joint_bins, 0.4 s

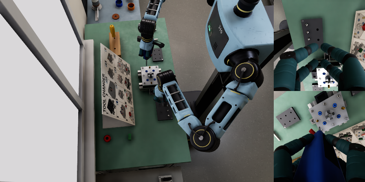R joints 57 39 -73 115 64 -96 7, 397 -111 1082, 1 -1 -100, 44 90 -1, 18, tips 20 -16 129, 19 18 130, -19 17 130, -19 -17 130. L joints 56 50 -85 125 -120 85 71, 341 147 1034, 0 1 -100, 100 -7 0, 3, tips 19 10 131, 19 -10 131, -19 -9 131, -19 10 131. Torso joints 917. Base. Camera 482 577 2106, -1 -41 -91, -100 8 -2

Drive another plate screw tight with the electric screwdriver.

128 124 127 115 126 132 121 7 128 128 128 128 128 128 128 128 128 128 128 128 128 128 128 128 128 128 128 8 128 128 128 128 128 128 128 128 128 128 128 128 128 128 128 128
